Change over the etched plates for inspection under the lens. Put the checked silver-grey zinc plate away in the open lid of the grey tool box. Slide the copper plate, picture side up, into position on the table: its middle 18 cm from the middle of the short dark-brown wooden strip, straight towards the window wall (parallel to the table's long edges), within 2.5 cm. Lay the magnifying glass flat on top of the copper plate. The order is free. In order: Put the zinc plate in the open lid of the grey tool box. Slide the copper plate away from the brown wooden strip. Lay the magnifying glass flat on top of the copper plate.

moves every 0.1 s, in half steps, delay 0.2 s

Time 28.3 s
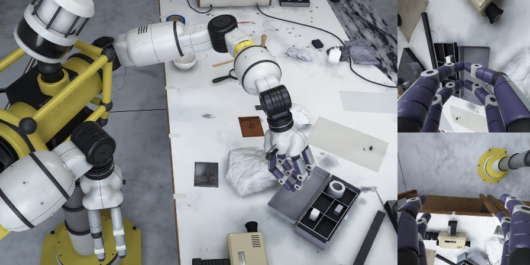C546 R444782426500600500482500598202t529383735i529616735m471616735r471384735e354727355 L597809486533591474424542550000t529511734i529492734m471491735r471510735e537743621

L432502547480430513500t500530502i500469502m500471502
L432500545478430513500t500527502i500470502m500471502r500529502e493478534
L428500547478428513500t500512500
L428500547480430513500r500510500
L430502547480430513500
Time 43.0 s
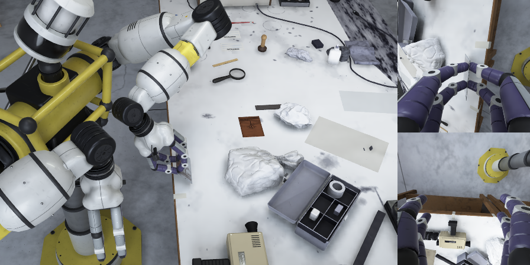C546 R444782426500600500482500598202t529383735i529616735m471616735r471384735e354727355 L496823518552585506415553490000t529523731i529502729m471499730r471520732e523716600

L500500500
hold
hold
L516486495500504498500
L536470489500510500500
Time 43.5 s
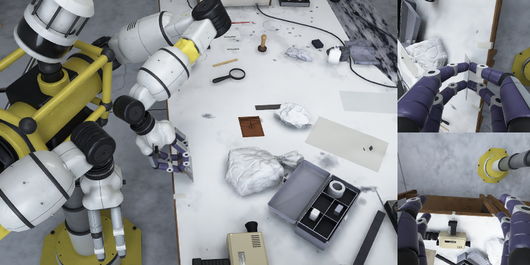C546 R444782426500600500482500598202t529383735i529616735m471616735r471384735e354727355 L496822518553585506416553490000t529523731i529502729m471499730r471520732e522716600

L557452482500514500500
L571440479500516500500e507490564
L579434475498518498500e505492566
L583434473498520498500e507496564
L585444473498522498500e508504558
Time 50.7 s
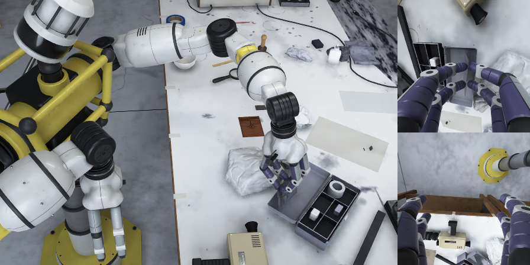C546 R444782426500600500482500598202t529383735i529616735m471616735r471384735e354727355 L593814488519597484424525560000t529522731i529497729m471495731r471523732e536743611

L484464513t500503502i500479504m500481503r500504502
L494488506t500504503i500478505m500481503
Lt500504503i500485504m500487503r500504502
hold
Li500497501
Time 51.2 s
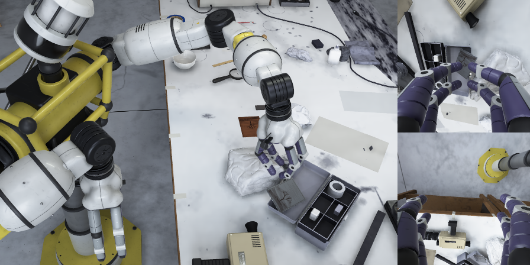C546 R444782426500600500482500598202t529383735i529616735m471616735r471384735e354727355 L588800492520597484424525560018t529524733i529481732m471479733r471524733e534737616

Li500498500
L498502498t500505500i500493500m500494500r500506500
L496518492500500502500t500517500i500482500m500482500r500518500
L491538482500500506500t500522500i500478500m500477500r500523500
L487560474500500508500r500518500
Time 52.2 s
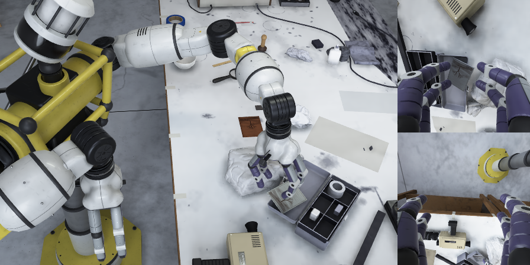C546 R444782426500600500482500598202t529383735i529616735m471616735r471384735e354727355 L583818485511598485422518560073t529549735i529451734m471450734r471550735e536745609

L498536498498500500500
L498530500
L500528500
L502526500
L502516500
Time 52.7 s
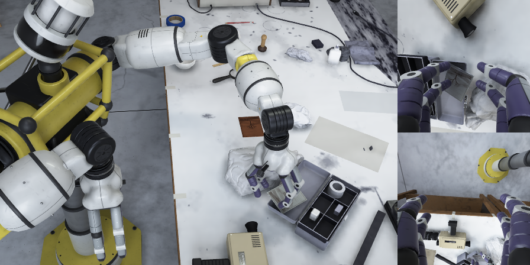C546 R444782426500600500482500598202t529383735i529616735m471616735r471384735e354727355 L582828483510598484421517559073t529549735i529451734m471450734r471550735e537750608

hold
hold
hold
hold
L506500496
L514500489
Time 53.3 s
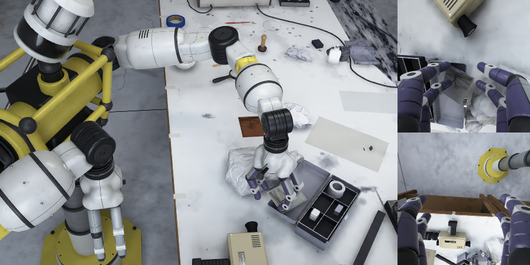C546 R444782426500600500482500598202t529383735i529616735m471616735r471384735e354727355 L583830483510598484422517559073t529549735i529451734m471450734r471550735e538751609

L518498487
L520494487
L520490489
L518490489
L520490491
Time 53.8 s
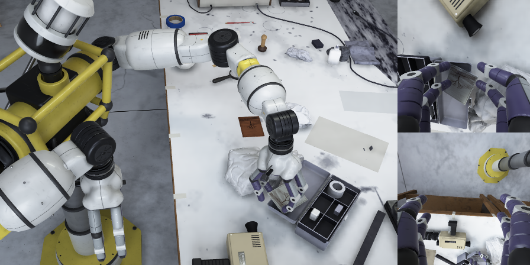C546 R444782426500600500482500598202t529383735i529616735m471616735r471384735e354727355 L586830481509598484421517560073t529550735i529451734m471450734r471550735e537752605

L520490491
L520490491
L518492489
L518496487
L518500487
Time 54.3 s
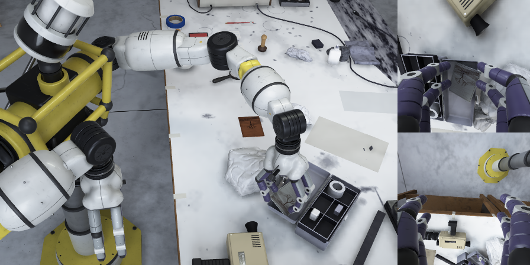C546 R444782426500600500482500598202t529383735i529616735m471616735r471384735e354727355 L592827478509598484421517560073t529550735i529451734m471450734r471550735e536752599

L515500485
L512500488r500499500
L508498492
hold
hold
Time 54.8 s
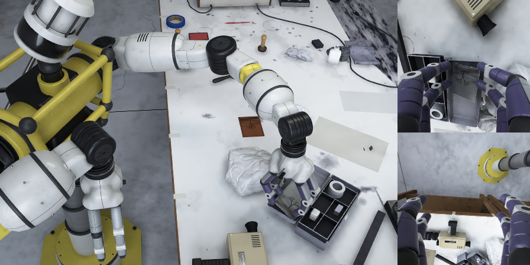C546 R444782426500600500482500598202t529383735i529616735m471616735r471384735e354727355 L595827475509598484421517560073t529550735i529451734m471450734r471551735e535753593

hold
L496500502r500498500
L492500506
L490502508
L488502510r500501500
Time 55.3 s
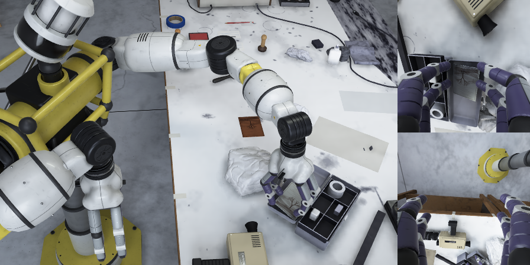C546 R444782426500600500482500598202t529383735i529616735m471616735r471384735e354727355 L595827475510598484421517559073t529550735i529451734m471450734r471549735e535752595

L488500510r500501500
L486496511
L486484509
L488468508
L494444506
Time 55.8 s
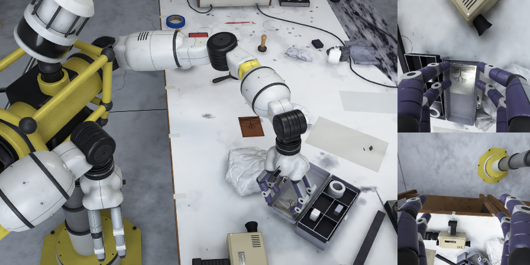C546 R444782426500600500482500598202t529383735i529616735m471616735r471384735e354727355 L592826478510598484422518559073t529550735i529451734m471450734r471550735e536752599

L494426506e490462494
L496430502e488462492
L496448502
L500474500
L500492500
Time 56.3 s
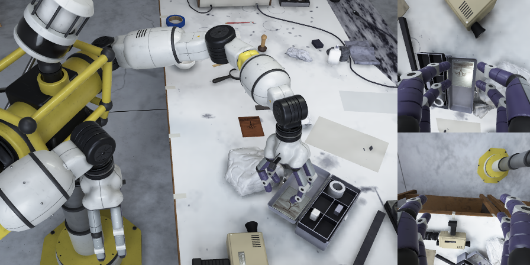C546 R444782426500600500482500598202t529383735i529616735m471616735r471384735e354727355 L590810479510598484422518559073t529550735i529451734m471450734r471550735e534743600

hold
hold
hold
L493498522500488506500t500487500i500511500m500512500r500488500
L486498549500472512500
L477496579501456516500t500487500i500511500m500512500r500488500
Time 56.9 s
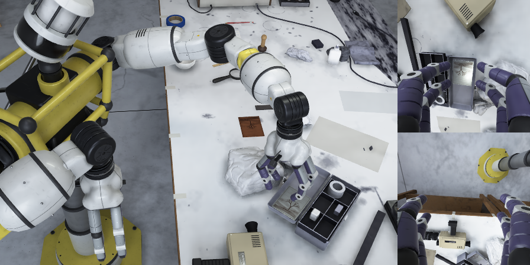C546 R444782426500600500482500598202t529383735i529616735m471616735r471384735e354727355 L590809479509598484421517559073t529549735i529451734m471450734r471550735e534743599

L472496595505446518500i500504500m500505500
L468496607509438520500i500504500m500505500r500495500
L466500609513436522500t500498500i500501500m500501500r500498500e501484570
L468502609515438521500t500496499i500505499m500505499r500495499e498484562
L468500609515438523500t500500499i500503500m500501500r500499500e497488564
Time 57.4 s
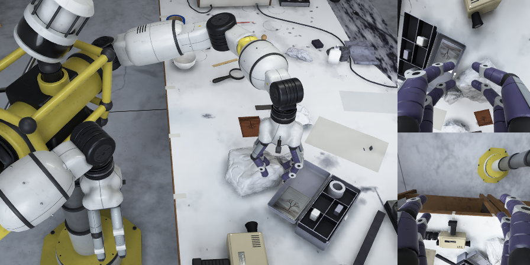C546 R444782426500600500482500598202t529383735i529616735m471616735r471384735e354727355 L582809504502600491401504513045t529534735i529464734m471465734r471535735e536740620

L466500609515438523500t500501500m500501500
L468498607513438524500
L468500609515438523500
L470500611515438523500
L468500609515438521500e489502576
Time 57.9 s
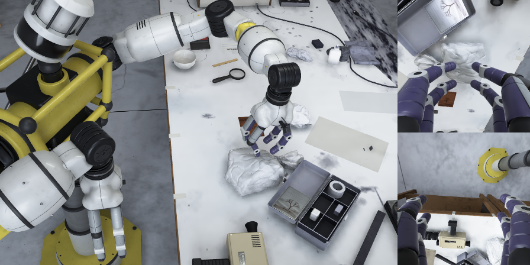C546 R444782426500600500482500598202t529383735i529616735m471616735r471384735e354727355 L572809532488599498411489457042t529534735i529466734m471466734r471534735e535738641

L468500609515438521500e483500583
L466502609515438521500e479504587
L468502611513438524500e478510591
L468506611515438523500e474516593
L468512611517440521500e472518589
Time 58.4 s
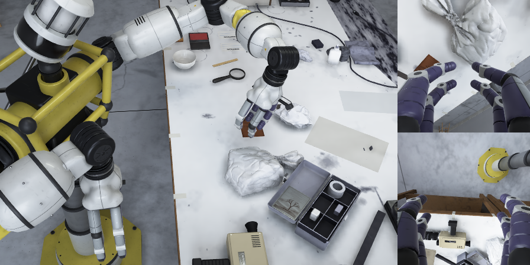C546 R444782426500600500482500598202t529383735i529616735m471616735r471384735e354727355 L564809557475597498445484418042t529534735i529466734m471466734r471534735e531739660

L468526605519442519500e471524583
L470542601521446519500e473528575
L477556585521456517500e478528557
L481568569519466515500e486528541
L488572541512480510500e495526522
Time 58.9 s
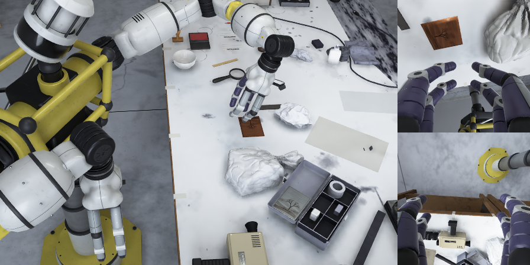C546 R444782426500600500482500598202t529383735i529616735m471616735r471384735e354727355 L555817585462592494500494400042t529534735i529466734m471466734r471534735e522746688

L493570520508490506500
L496564508
L500552502
L502530500
hold
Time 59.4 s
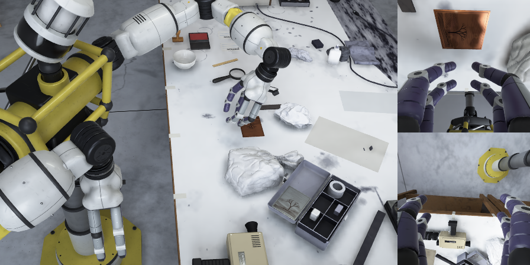C546 R444782426500600500482500598202t529383735i529616735m471616735r471384735e354727355 L553832591458590496510500401042t529534735i529466734m471466734r471534735e521751691

hold
hold
hold
L498516500
L496530502
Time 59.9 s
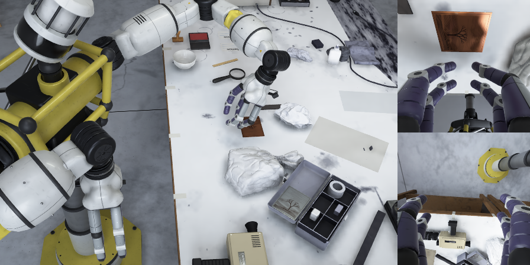C546 R444782426500600500482500598202t529383735i529616735m471616735r471384735e354727355 L553835591458591496510500400042t529534735i529466734m471466734r471534735e521753691

L496538502
L500532502e500506502
L500526500e500502500
L502520500
L508514502
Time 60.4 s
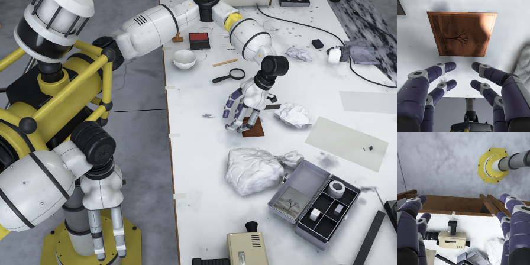C546 R444782426500600500482500598202t529383735i529616735m471616735r471384735e354727355 L553842592458590496510500400042t529534735i529466734m471466734r471534735e522755691

L518506503
L526506509500512500500
L531506517500524500500i500499501
L533506519500532500500
L533506521502536500500
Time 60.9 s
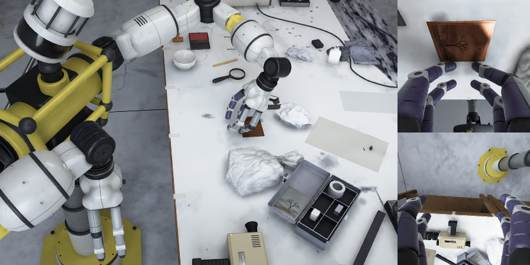C546 R444782426500600500482500598202t529383735i529616735m471616735r471384735e354727355 L557843593458591499501499400040t529534735i529468734m471466734r471534735e523755689

L535506519502540500500i500497502
L537506517502540498500i500496502e518488459
L539506512502538498500i500495502
L539506512502538498500i500494502
L540506508502540500500i500494502
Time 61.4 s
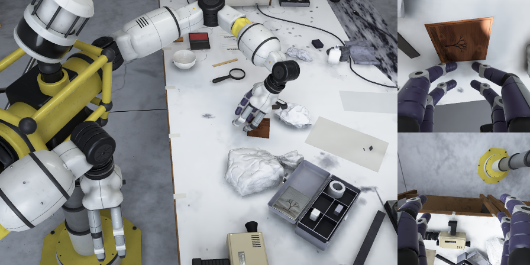C546 R444782426500600500482500598202t529383735i529616735m471616735r471384735e354727355 L565843598459591511472499404039t529534735i529469734m471466734r471534735e527754682

L542506504502538500500i500493502
L546506494502532498500
L549506484502524498500i500493502
L551506474502514498500
L551506468e520496437
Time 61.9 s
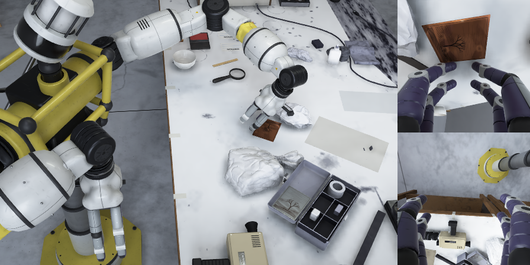C546 R444782426500600500482500598202t529383735i529616735m471616735r471384735e354727355 L576843599464591523444499417041t529534735i529467734m471466734r471534735e531753671

L543506470500504498500
L533506477
L518508489500502498500
L506506498i500498501
L496498504
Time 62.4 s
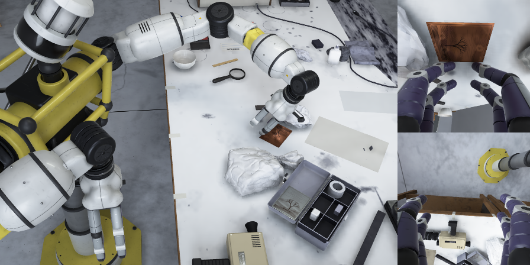C546 R444782426500600500482500598202t529383735i529616735m471616735r471384735e354727355 L587843592466590526440500420044t529534735i529464735m471466734r471534735e536753657

L490484508i500499501
L490460508
L496436502i500503499
L500424498
L500422500i500503499e490450490
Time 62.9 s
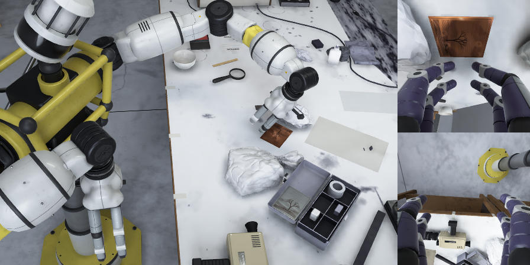C546 R444782426500600500482500598202t529383735i529616735m471616735r471384735e354727355 L585836593467591525440500420045t529534735i529463736m471466734r471534735e534750660

L500436500e489446484
L500452500e491460486
L500476500
hold
hold
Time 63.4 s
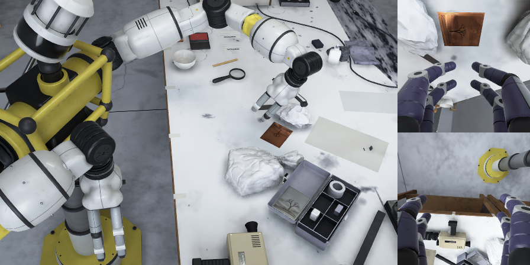C546 R444782426500600500482500598202t529383735i529616735m471616735r471384735e354727355 L585822593467591525440500420042t529534735i529466735m471466734r471534735e532741658

hold
hold
hold
Lr500501500
Lt500512504i500489504m500488504r500512504
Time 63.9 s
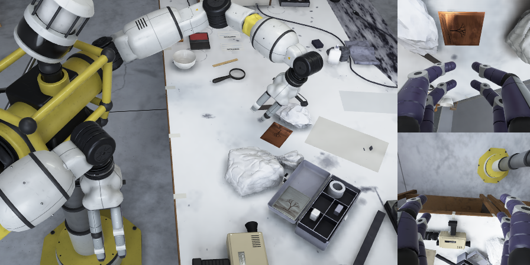C546 R444782426500600500482500598202t529383735i529616735m471616735r471384735e354727355 L585822593466591525440500420042t529534735i529466735m471466734r471534735e532741658

Lt500539508i500463507m500464507r500537507
Lt500563504i500438504m500435504r500558504
Lt500567496i500437497m500432497r500569496
Lt500542493i500453493m500451493r500550493
Lt500521495i500473494m500476494r500528494
Lt500507498
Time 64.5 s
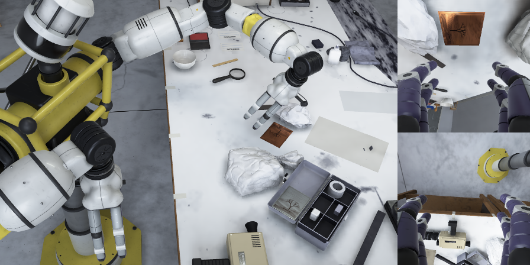C546 R444782426500600500482500598202t529383735i529616735m471616735r471384735e354727355 L585822593466591525440500420177t529604739i529402739m471398739r471600739e532741658

Lt500505499
Lt500503499
L498500504500498500500t500482500i500512500m500511500r500488500
L493500514500494498500t500486500
L487502529500490496500t500489499i500510499m500510499r500489499
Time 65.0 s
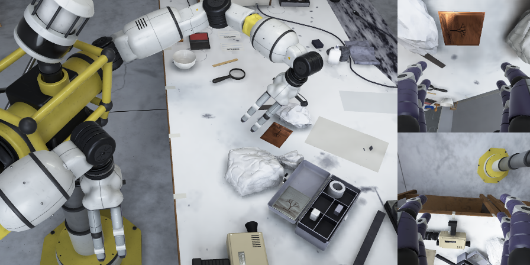C546 R444782426500600500482500598202t529383735i529616735m471616735r471384735e354727355 L585822593466591525440500420201t529618735i529383735m471384735r471616735e532741658

L482502541500486494500t500496499i500510499m500510499r500490499
L478502551498482494500t500495500i500511500m500511500r500489500
L474502557498480492500t500495500i500512500m500512500r500488500
L472502561498478492500t500494500i500512500m500512500r500488500
L472502561498478492500t500493500i500511500m500511500r500488500e463506584
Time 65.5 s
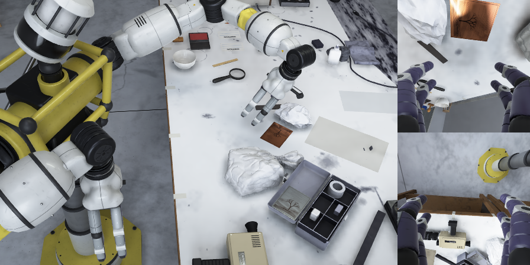C546 R444782426500600500482500598202t529383735i529616735m471616735r471384735e354727355 L580822604469593521452504413167t529598735i529405735m471405735r471594735e527742674

L472502563498476494500t500492500i500512500m500512500r500488500e461508582
L472502563498478494500t500492500i500512500m500512500r500488500
L472502561498478494500t500491500i500512500m500512500r500488500
L470502561500478494500t500491500i500512500m500512500r500488500
L471502563500478494500t500490500i500512500m500512500r500488500
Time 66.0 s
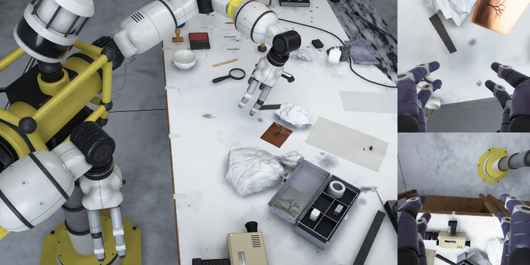C546 R444782426500600500482500598202t529383735i529616735m471616735r471384735e354727355 L574823618473595514469506405141t529588735i529421735m471421735r471578735e519744691

L472502561500478494500t500490500i500512500m500512500r500488500
L472504561500478492500t500490500i500512500m500512500r500488500
L472504559500480494500t500490500i500512500m500512500r500488500
L470502561500478494500t500490500i500512500m500512500r500488500
L470502561500478494500t500489500i500512497m500512497r500488495
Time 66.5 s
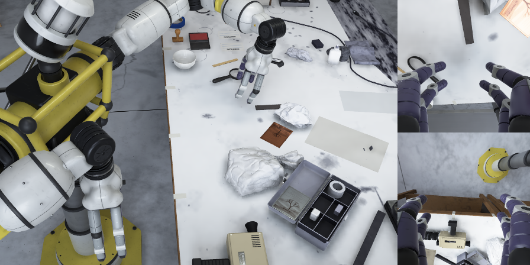C546 R444782426500600500482500598202t529383735i529616735m471616735r471384735e354727355 L567824633479597509489506401108t529572735i529439735m471439735r471560735e507752711

L472504563500478492500t500488499i500512489m500512489r500488487
L472504561500478494500t500488500i500511484m500511484r500487479
L470504561500478494500t500488499i500512479m500512479r500489481
L470502561500480494500t500488492i500509486m500509486r500497490
L470502561502480494500t500488485i500504492m500503492r500497496
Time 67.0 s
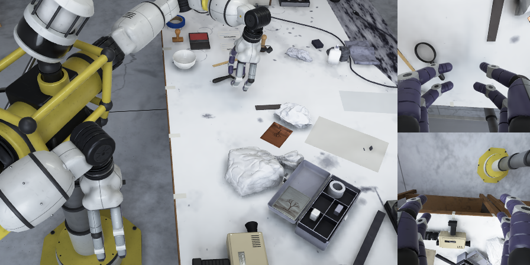C546 R444782426500600500482500598202t529383735i529616735m471616735r471384735e354727355 L559825651486599503512505401066t529553734i529461718m471461718r471537715e489768730

L472504561502478494500t500489481i500502498m500502498
L472506559502478494500t500490486r500500499
L472504559500478494500t500493500i500506498m500507498r500495497e449562526
L472506559502480494500t500504507i500501500m500501500r500499500e451562524
L472510555502480494500t500501500i500499500e447554524
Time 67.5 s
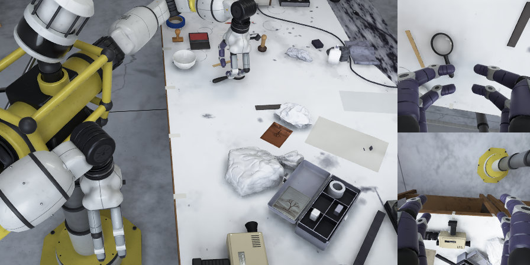C546 R444782426500600500482500598202t529383735i529616735m471616735r471384735e354727355 L553825665493600501530503405044t529536714i529466710m471466710r471535711e477780738

L476518549502482494500t500496490i500501500m500501500r500498500e447536522
L480524541502486496500t500495491i500498501m500498501r500500501e451524520
L487532531502490498500t500498495e461512516
L493538518502494500500r500501500e469502513
L496540508m500499500r500501500e478494509
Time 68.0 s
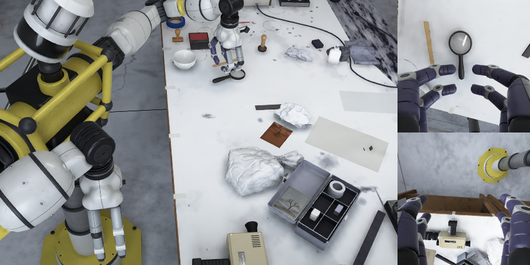C546 R444782426500600500482500598202t529383735i529616735m471616735r471384735e354727355 L547830677500600499545499411039t529533711i529468710m471468710r471533711e463793744

L498540502e480488509
L500534500e484492507
L500530500e488498504
L500518500e492502502
Le494502502
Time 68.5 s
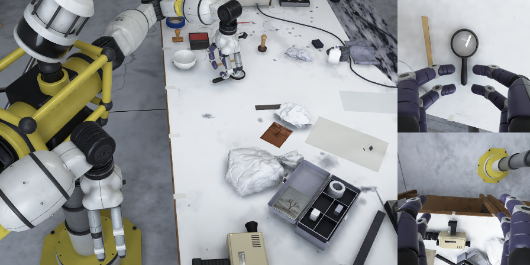C546 R444782426500600500482500598202t529383735i529616735m471616735r471384735e354727355 L546840679499600500546500411041t529533710i529466711m471466711r471534711e457791746

hold
hold
hold
hold
L500514498
L498528498
